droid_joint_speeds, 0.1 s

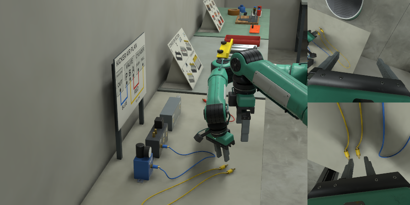R joints 90 18 -96 103 -82 95 43, 474 -23 59, -19 -16 -97, 66 -75 0, 30. L joints 136 58 -105 113 -59 103 -125, 455 299 345, 0 0 -100, 0 100 0, 110. Torso joints 603. Base. Camera 632 1483 936, 7 -92 -39, -100 -7 -2

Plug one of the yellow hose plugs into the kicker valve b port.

[-0.08, -0.03, -0.06, -0.06, -0.09, -0.06, -0.03, 0.72, 0.00, 0.00, 0.00, -0.01, 0.00, 0.00, 0.00, 0.00, -0.002, 0.000, 0.000, 0.00]
